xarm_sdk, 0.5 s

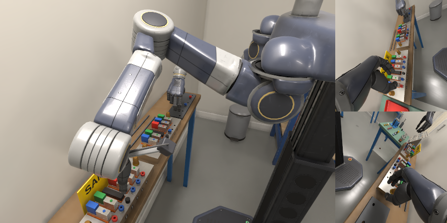R 409 -162 84, 1 -2 -100, -11 99 -2, 27, tips 15 26 124, 24 68 126, 6 68 125, -10 40 66, -22 39 59. L 368 394 179, 0 0 -100, -57 82 0, 27, tips 15 -26 124, 24 -67 125, 6 -67 125, -10 -40 66, -21 -39 59. Base. Camera 156 661 581, 30 -80 -52, -93 -36 2
right.set_servo_cartesian([408.6, -161.6, 84.0, -179.0, 0.2, -173.6])
right.set_gripper_position(239)
right.move_thumb(15.1, 25.9, 124.2)
right.move_index(23.9, 67.9, 125.6)
right.move_middle(6.2, 67.9, 125.4)
right.move_ring(-10.1, 40.1, 65.8)
right.move_little(-21.7, 39.2, 59.3)
left.set_servo_cartesian([368.1, 394.1, 179.2, -179.9, -0.2, -144.9])
left.set_gripper_position(235)
left.move_thumb(14.8, -25.8, 124.5)
left.move_index(23.6, -67.3, 125.0)
left.move_middle(6.1, -67.5, 125.0)
left.move_ring(-9.9, -39.9, 65.7)
left.move_little(-21.3, -38.8, 59.4)
base.move(0.0, 0.0, 0.0)

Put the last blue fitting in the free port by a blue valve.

right.set_servo_cartesian([412.7, -286.0, 79.6, -179.9, 0.0, -175.4])
right.set_gripper_position(242)
right.move_thumb(15.4, 26.4, 125.0)
right.move_index(23.9, 68.0, 125.6)
right.move_middle(6.2, 67.8, 125.5)
right.move_ring(-10.2, 40.0, 65.8)
right.move_little(-21.3, 39.3, 58.7)
left.set_servo_cartesian([368.3, 394.0, 179.6, -180.0, -0.2, -145.0])
left.set_gripper_position(240)
left.move_thumb(14.7, -25.9, 124.5)
left.move_ring(-9.9, -39.7, 64.9)
left.move_little(-20.8, -38.8, 59.3)
base.move(0.0, 0.1, 0.0)
